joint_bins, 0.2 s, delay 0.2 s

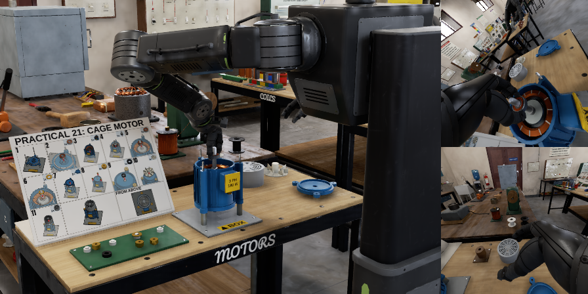R joints 51 72 -77 114 28 -26 109, 524 -227 1016, 23 66 -72, 94 -33 -1, 66, tips 13 0 105, 19 79 106, 6 79 105, -8 34 55, -18 33 50. L joints 86 43 -118 107 47 -23 37, 495 81 955, 9 -5 -99, -58 81 -9, 25, tips 13 -19 104, 20 -57 105, 5 -56 105, -9 -36 47, -18 -35 42. Torso joints 840. Base. Camera -808 933 1412, 80 -54 -27, -56 -83 -1

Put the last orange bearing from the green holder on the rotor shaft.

128 128 128 128 128 128 128 210 128 128 128 128 128 128 128 128 128 128 128 128 128 128 128 125 127 129 126 126 129 128 31 128 128 128 128 128 128 128 128 128 128 128 128 128 128 128 128 128 128 128
